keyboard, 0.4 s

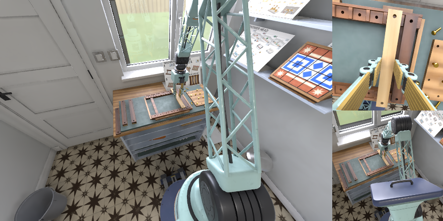R 105 658 793, -1 100 0, 95 1 31, 35. Camera 748, 0 74 68, 100 0 0

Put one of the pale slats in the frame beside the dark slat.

> d1 f5 k1 x35
